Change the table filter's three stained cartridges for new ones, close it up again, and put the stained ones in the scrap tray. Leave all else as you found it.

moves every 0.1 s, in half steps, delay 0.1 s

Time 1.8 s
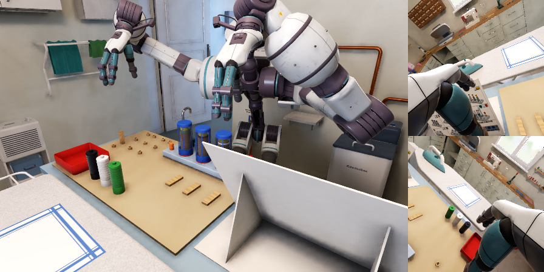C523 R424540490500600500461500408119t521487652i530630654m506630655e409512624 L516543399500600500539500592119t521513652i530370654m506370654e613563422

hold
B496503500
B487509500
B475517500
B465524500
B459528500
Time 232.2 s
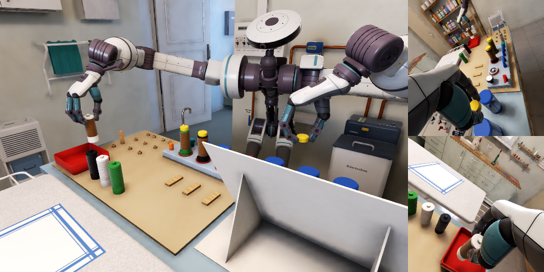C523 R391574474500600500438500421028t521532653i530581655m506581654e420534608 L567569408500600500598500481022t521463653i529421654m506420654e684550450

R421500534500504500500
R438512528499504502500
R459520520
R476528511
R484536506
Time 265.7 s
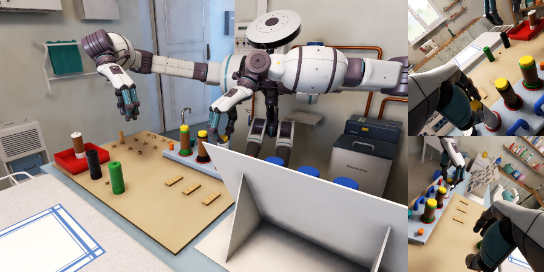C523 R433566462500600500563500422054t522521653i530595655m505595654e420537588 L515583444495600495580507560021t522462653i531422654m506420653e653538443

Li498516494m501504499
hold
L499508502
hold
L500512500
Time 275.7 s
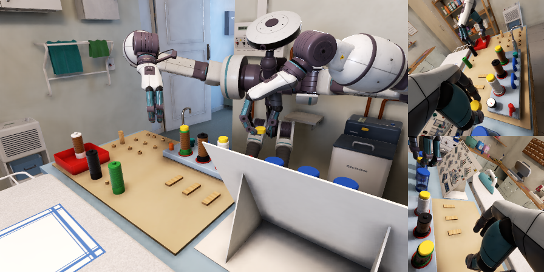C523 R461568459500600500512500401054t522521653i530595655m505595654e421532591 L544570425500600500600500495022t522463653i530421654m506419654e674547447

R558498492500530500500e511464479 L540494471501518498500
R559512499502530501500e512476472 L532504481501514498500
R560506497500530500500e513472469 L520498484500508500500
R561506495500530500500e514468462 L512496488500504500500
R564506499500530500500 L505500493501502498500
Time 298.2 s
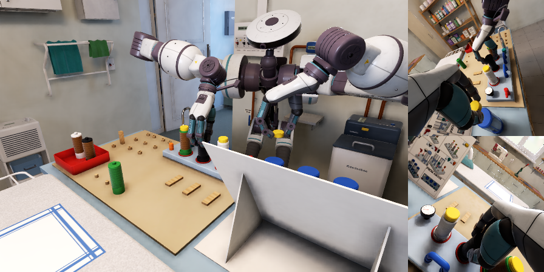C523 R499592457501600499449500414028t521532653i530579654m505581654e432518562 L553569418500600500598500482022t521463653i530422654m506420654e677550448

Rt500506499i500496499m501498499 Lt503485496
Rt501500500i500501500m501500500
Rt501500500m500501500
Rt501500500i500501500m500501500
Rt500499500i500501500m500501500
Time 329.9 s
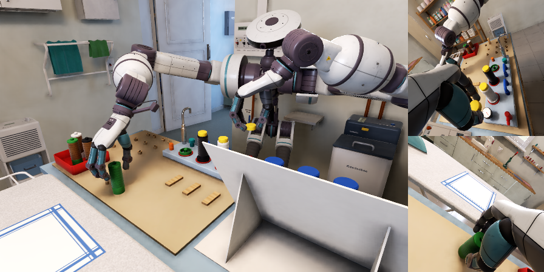C523 R431600421500600500439500421052t522522653i530594654m506594654e430531556 L536569433500600501598500481023t521463653i529420654m506419654e666549444

hold
R499500497
R497500497t500501500i500499500m500498500
R499500497t500505500i500496500m500495500
Rm500495500
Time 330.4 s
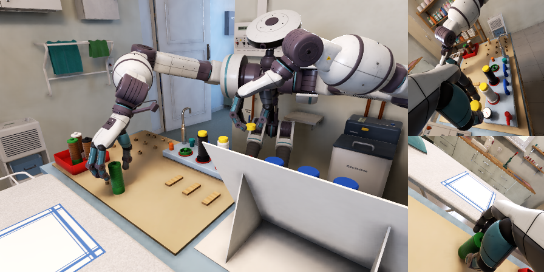C523 R431599421500600500439500421051t522522653i530594654m506593654e430531556 L536569433500600501598500481023t521463653i529420654m506419654e666549444

Ri500496500m500495500
Rt500503500i500496500m500495500
Rt500503500m500495500
Rt500503500i500496500m500495500
Rt500503500m500495500
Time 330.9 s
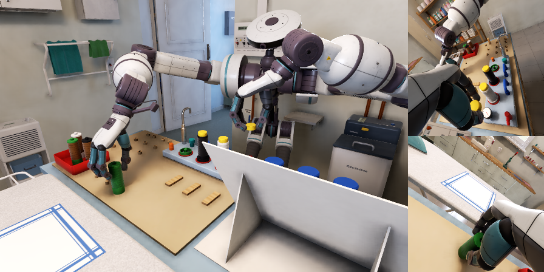C523 R431599420500600500439500421037t522528653i530587654m506585654e430531555 L536569433500600501598500481023t521463653i529420654m506419654e666549444

Rt500503500i500497500m500495500
Rt499499500i500497500m500499500
Ri500497500
R498494499i500497500
R498486499i500497501
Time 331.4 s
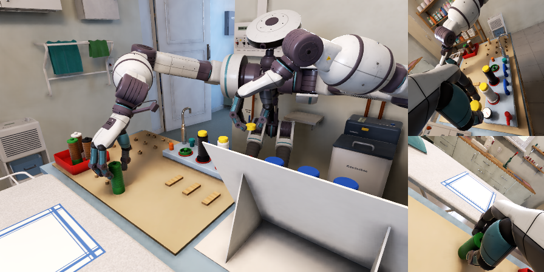C523 R431599420500600500439500421034t521528653i530583654m506582655e430531555 L536569433500600501598500481023t521463653i529420654m506419654e666549444

R502474501i500496500e498500504
R504464502i500495500e500494506
R501460503i500494500
R503460503i500495500
R506466507i500494500
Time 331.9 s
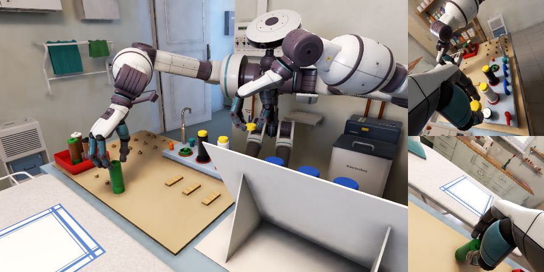C523 R431591421500600500439500421031t521528653i530576655m506582655e430529556 L536569433500600501598500481023t521463653i529420654m506419654e666549444

R511472511i500494500
R517476516i500494500
R529480525500498500500i500494500
R541484537t500502500i500497500
R551488550500498500500t501512498i500494497m500496498
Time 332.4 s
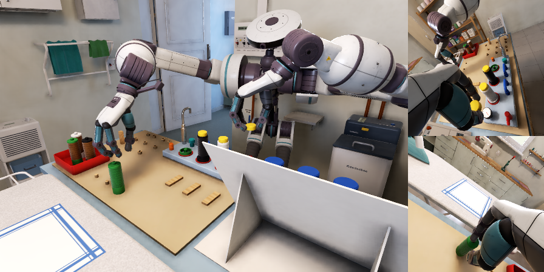C523 R436584426500600500439500421026t521528653i530567655m506582655e430525560 L536569433500600501598500481023t521463653i529420654m506419654e666549444

R557492556t500503500i500497500m500498500e488498538
R559492555501498498500t500503500m500496500e489500537
R559492555503496499500t500502501m500497501e492496534
R562488554t500504500m500495500e495492533
R560490554503498499500t500505500m500495500e495494528
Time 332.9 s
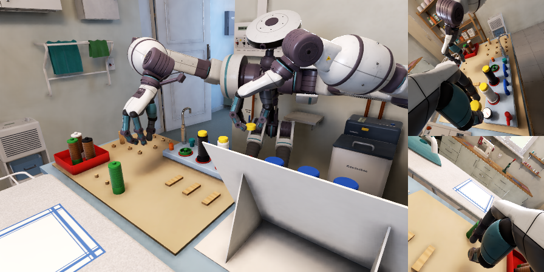C523 R452581441499600499441499419015t522535653i530564655m506577654e427523570 L536569433500600501598500481023t521463653i529420654m506419654e666549444

R558494553501498498500t500505500m500495500
R555496554501498498500t500504500m500495500
R552498552503498499500t500504500m500495500
R544496545503498499500t500504500m500495500
R538498538t500504500m500495500
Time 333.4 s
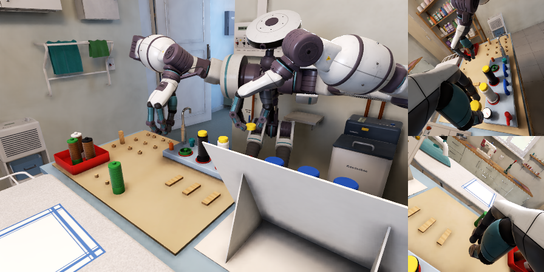C523 R467580455499600499442499418004t522542653i530564655m506569655e426522578 L536569433500600501598500481023t521463653i529420654m506419654e666549444

R535498534t500504501m500496500e498500510
R534500534t499504501e498502510
R531502535t499505500e498500510
R530500537t500504499i500498499m500499500e499498513
R530500537t501514495i500492496m500496498e499498513
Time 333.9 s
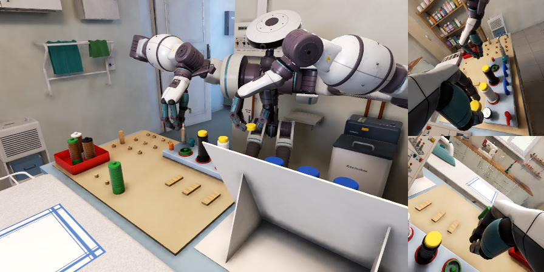C523 R476579465500600499443499418000t521548654i530564655m506564655e425521582 L536569433500600501598500481023t521463653i529420654m506419654e666549444

R526506535t503522491i499486493m500493496
R519506523t503525490i499484493m501493496
R511512511
R507516505t504522491
R504518502
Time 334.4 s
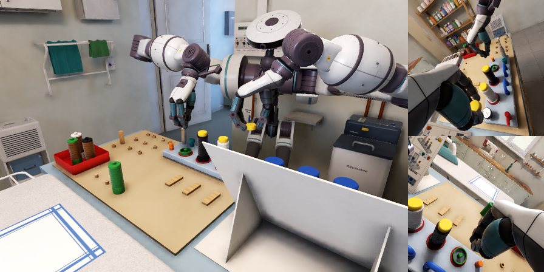C523 R482581471500600500443500418000t520552652i529564655m507561653e425521585 L536569433500600501598500481023t521463653i529420654m506419654e666549444

R500516500
R498514499
hold
hold
R500500500
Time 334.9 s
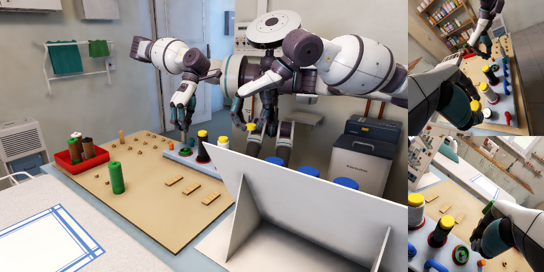C523 R482585471500600500443500418000t521552652i529564655m507561653e425522584 L536569433500600501598500481023t521463653i529420654m506419654e666549444

hold
R498500499t504521491
R495498496t503509496i500495497m499505500
R490494492t501486500i501515500m499522502
R484488482t501473502i500525501m499529504
R476484470t501471502i500527501m500521501
R466486462t500480501i500519500m500515500e501502487
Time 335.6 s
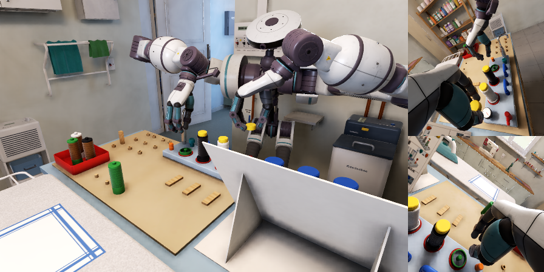C523 R479583468500600500443500418028t522535653i530582655m506585656e425522584 L536569433500600501598500481023t521463653i529420654m506419654e666549444

R458490456m500508499e499506487
R452498454e503506484
R451504451499502502500e503504482
R451504451t500499500e502504479
R454500450498502499500e502502479
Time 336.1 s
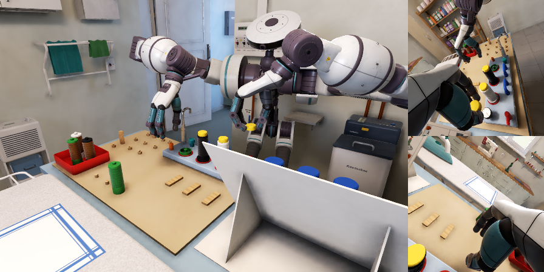C523 R467582456500600501442501418054t521521653i530595655m506595655e425523580 L536569433500600501598500481023t521463653i529420654m506419654e666549444

R453498452498502499500e505502478
R450498453e506502476
R451496451499502502500e506502476
R454496450
R452498454497502501500
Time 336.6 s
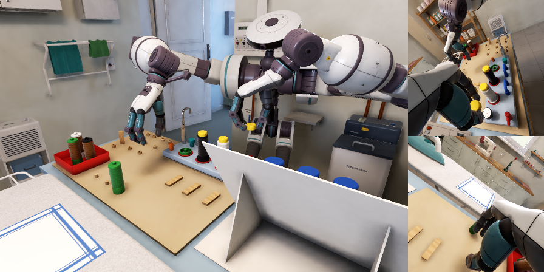C523 R454581443500600501441501419054t521521653i530595655m506595655e427523573 L536569433500600500598500481023t521463653i529420654m506419654e666549444

R450494453497502501500
R448500454
R446502453499502502500
R449504452e506510466
R453506452497502501500
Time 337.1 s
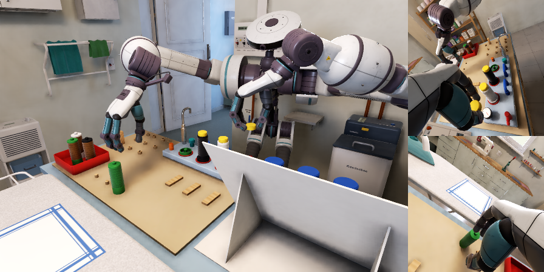C523 R439581430500600501440501420054t521521653i530595655m506595655e429523565 L536569433500600500598500481023t521463653i529420654m506419654e666549444

R463508458
R471514470
R481514483
R490516492500502500500
R495522496
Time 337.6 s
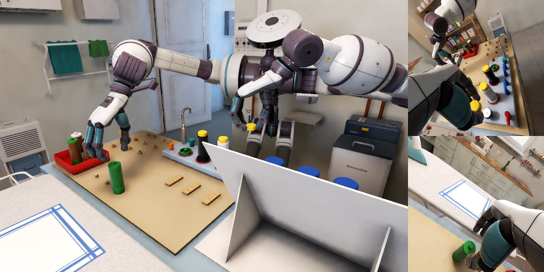C523 R431584421500600500439500421054t521521653i530595655m506596655e431525557 L536569433500600501598500481023t521463653i529420654m506419654e666548444

R499528497
R500530500
R500530500
R500530500
R499532502
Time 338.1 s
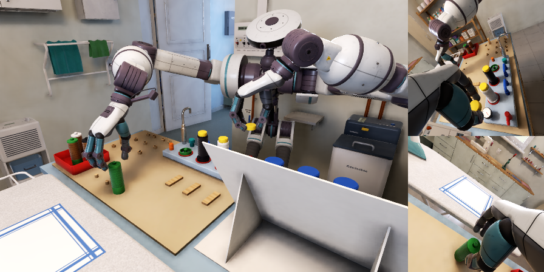C523 R431591421500600501439500421054t521521653i530595655m506596655e430527556 L536569433500600501598500481023t521463653i529420654m506419654e666548444

R499532502e494520504
R499532502
R499526502
R500514500
hold
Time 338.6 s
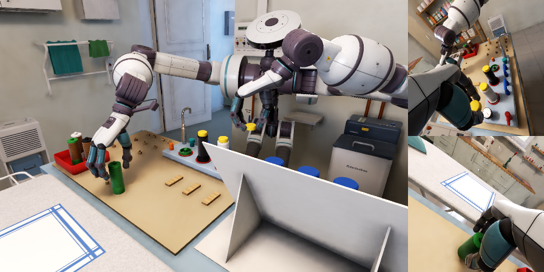C523 R431599421500600500438500421054t521521653i530595655m506596655e429531556 L536569433500600501598500481023t521463653i529420654m506419654e666549444

R502502501
hold
hold
Rt500502500i500498500m500498500
Rt500505500i500495500m500495500
Rt500505500i500495500m500495500
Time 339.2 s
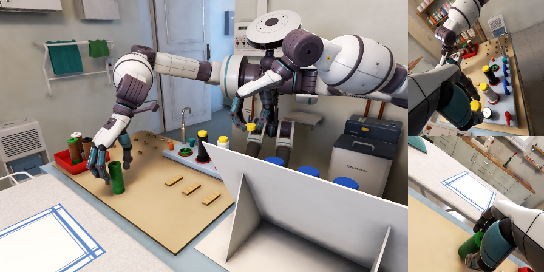C523 R431600421500600500438500421053t521522653i530594655m506594655e429531556 L536569433500600501598500481023t521463653i529420654m506419654e666549444

Rt500505500i500495500m500495500
Rt500504500i500495500m500495500
Rt500504500i500495500m500495500
Rt500504500i500495500m500495500
Rt500504500i500495500m500495500
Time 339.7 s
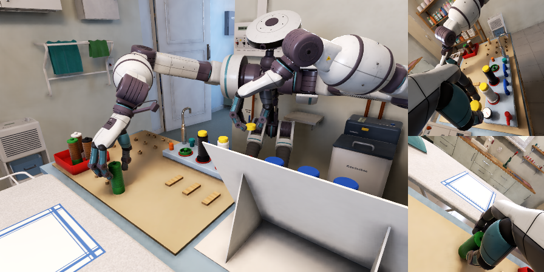C523 R431600421500600500438500421037t522528653i530586655m506586655e429531556 L536569433500600501598500481023t521463653i529420654m506419654e666549444

Rt500505500i500495500m500495500
Rt499500500i500499500m500495500
Rt500505499i500497499m500499499
Rt501515496i500491497m500496498
Rt502521495i500488497m500495498
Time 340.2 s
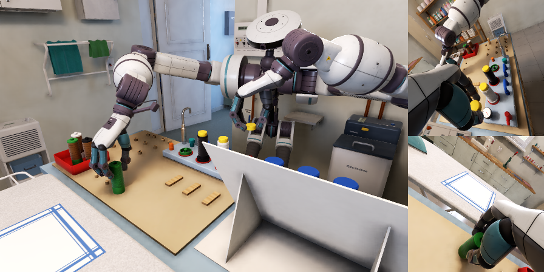C523 R431599421500600500438500421032t522530654i530583655m506582655e429531556 L536569433500600501598500481023t521463653i529420654m506419654e666549444

Rt501519495
Ri499488497m501493498
Rt502518495i499487496
Rt502519495
R500498500t502520495i500486496
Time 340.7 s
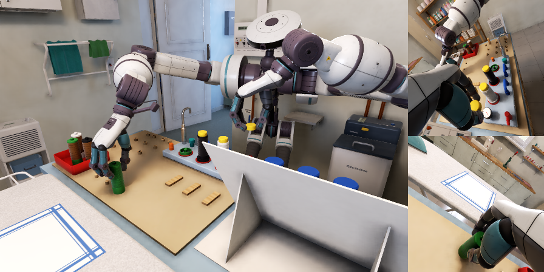C523 R431600421500600500438500421029t521532653i530582654m506582655e429531556 L536569433500600501598500481023t521463653i529420654m506419654e666549444

R500492500
R500486500t502521494
R500474500i499486496m500492497
R501464503t502522494
R503460503i499485496
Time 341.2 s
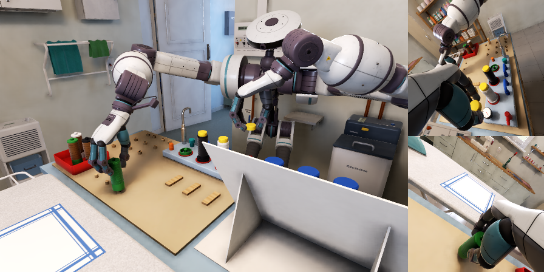C523 R431595421500600500438500421029t521533653i531582654m506582655e430530556 L536569433500600501598500481023t521463653i529420654m506419654e666549444

R503462503t503523494
R505466504
R510472507t503524493i499484495m500491497 Lt500490498i500507498m500504499
R518476514
R525478523500498500500t503525493i499483495
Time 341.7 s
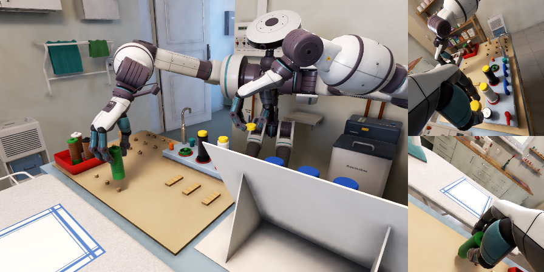C523 R433586423500600500439500421028t522533653i530582655m505581654e430526558 L536569433500600501598500481023t521463653i530420654m506419654e666549444

R538484538e489496530
R551490548500498500500e487498536
R555490554500498500500e488496538
R557490555500496500500
R557490555
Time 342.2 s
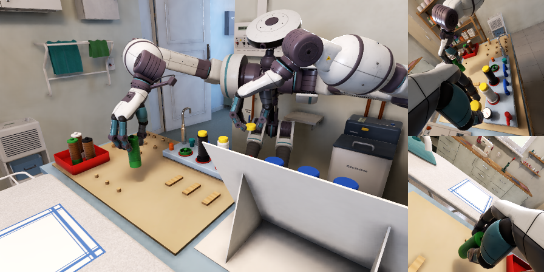C523 R445583434499600499440499420028t522533653i530582654m505581654e428524566 L536569433500600501598500481023t521463653i530421654m505419654e666549444

R557490555503498499500
R559488555503498499500
R562488554e495496526
R558492553503498499500
R553496549503496499500
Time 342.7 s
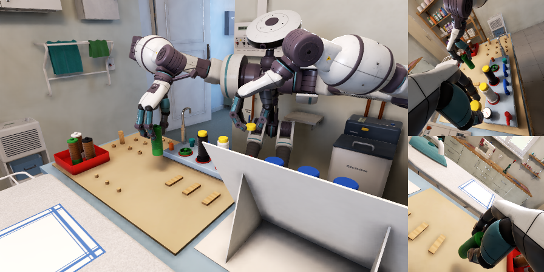C523 R461580449499600499442499419028t522533653i530582654m505581654e426522575 L537569433500600501598500481023t521463653i530421654m505419654e666549444

R545496543
R538498538
R533498536
R530498537
R530498537e496504516
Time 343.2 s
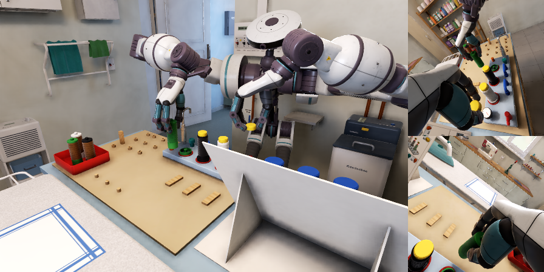C523 R472579461499600500443499418028t522533653i530582654m505581654e426520581 L536569433500600501598500481023t521463653i530421654m505419654e666549444

R532500537
R530502537
R528502531
R520508524
R513514514
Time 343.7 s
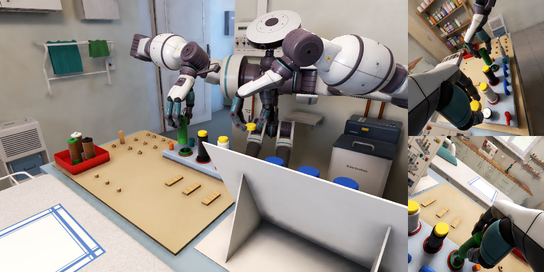C523 R481579470499600500443499418028t522533653i530582654m505581654e425520584 L536569433500600501598500481023t521463653i530421654m505419654e666549444

R506518507
R501520503501500498500
R500518500
R500514500
hold
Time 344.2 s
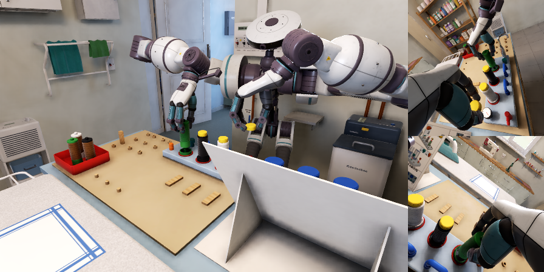C523 R482584472500600500443500418028t522533653i530582654m505581654e425522585 L536569433500600501598500481023t521463653i530421654m505419654e666549444

R500502500
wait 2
R500502500
R500504500499500502500
R502508501
R502510501
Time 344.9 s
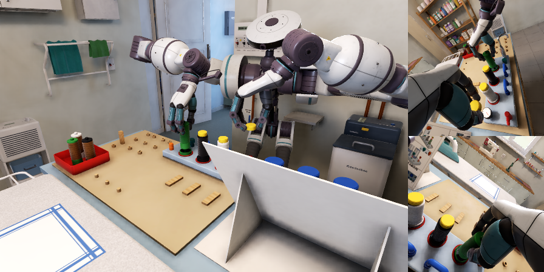C523 R482585472500600500443500418028t522533653i530582654m505581654e425522584 L536569433500600501598500481023t521463653i530421654m505419654e666549444

R500512500
R500516500t502525493m501491497e494514498
R500516500
R500516500
R502514501
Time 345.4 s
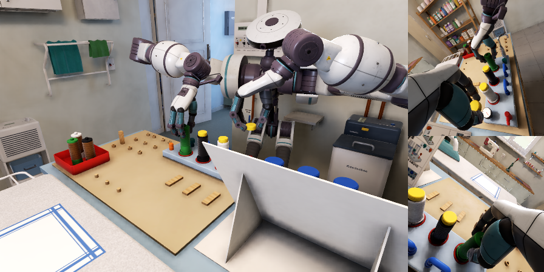C523 R482589472499600500443500418028t522533653i530582654m505581654e424524583 L536569433500600501598500481023t521463653i530421654m505419654e666549444

R502514501
R503512499
R500512500
R499510502
R499512502
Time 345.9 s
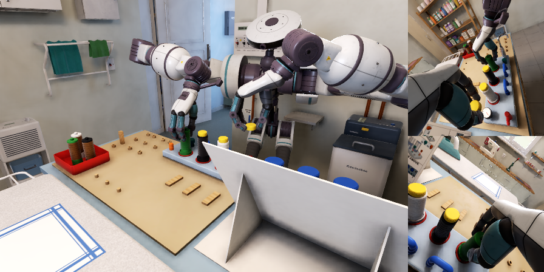C523 R482592472499600500443499418028t521533653i530581654m505581654e424525583 L536569433500600501598500481023t521463653i530421654m505419654e666549444

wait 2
R500508500
R500506500
R500504500
R499502502t501519495i499487496m501493497 Lt502489498
Rt500506499i500496499m500498499
Rt500499500i500501500m500501500
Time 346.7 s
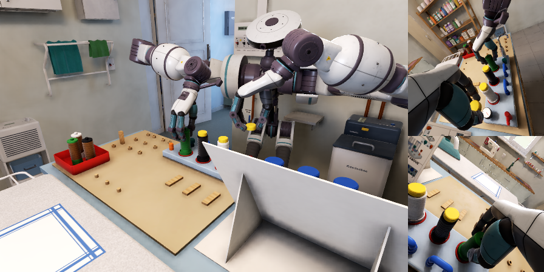C523 R482592472499600500443499418028t521533653i530582654m505581654e424525583 L536569433500600501598500481023t521463653i530421654m505419654e666549444

hold
Rm500501500
Rt500499500i500501500
R500502500t500497500i500503500m500503500
Rt500493500i500507500m500508500
Rt500491500i500510500m501511500
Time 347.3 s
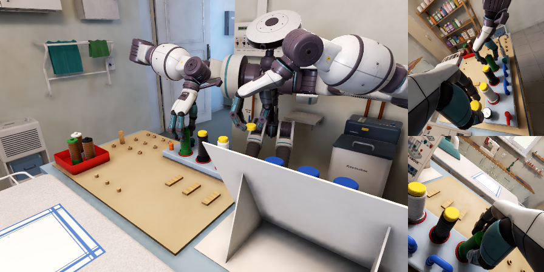C523 R482593472499600500443500418036t521529653i530586655m505585655e424525583 L536569433500600501598500481023t522463654i530420654m505419654e666549444

Rt500492500i500509500m501509500
Rt500496500
hold
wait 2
R500494500
R501486498
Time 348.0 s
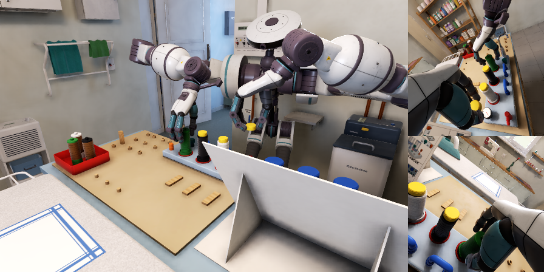C523 R482593472499600500443500418055t521521653i530596655m506595655e424525583 L536569433500600501598500481023t522463654i530420654m505419654e666549444

R501472498
R498460499
R500452500
R502452501e504488506 Lt500489497
R500454500e502490505
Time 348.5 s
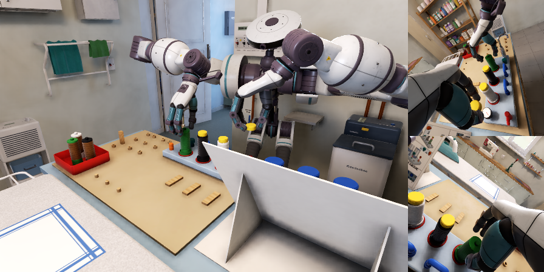C523 R482584472499600500443499418055t521521653i530596655m506595655e425522584 L536569433500600501598500481023t522463654i530420654m505419654e666549444

R496458500
R490460498501496498500
R484466497501492498500
R468470493500484500500
R452478491500476500500
